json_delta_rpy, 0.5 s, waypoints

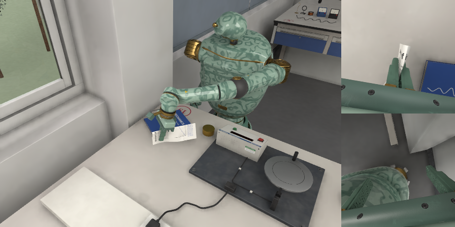R 166 -221 502, 32 0 -95, 0 -100 0, 110. L 677 -63 865, 19 -13 -97, -56 -83 0, 2. Camera 1348 473 1625, -66 -47 -59, -58 81 0

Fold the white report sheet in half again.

{"left": {"position": {"x": -11.9, "y": -0.7, "z": -3.1}, "rotation": {"roll": -20.2, "pitch": 12.0, "yaw": 2.3}, "grip": 0.03}}
